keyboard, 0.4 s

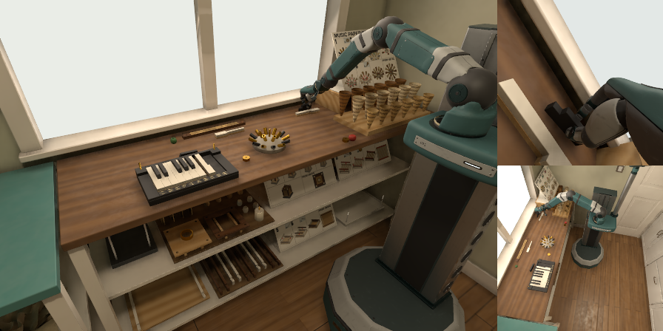R 301 547 1458, 9 94 34, -61 -22 76, 3, tips 15 33 125, 16 59 126, 6 44 74. Base. Camera 574, 0 54 84, 100 0 0

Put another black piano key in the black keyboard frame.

> r2 x2 thumb 1 8 -3 index 2 -8 -3 middle 0 0 -4
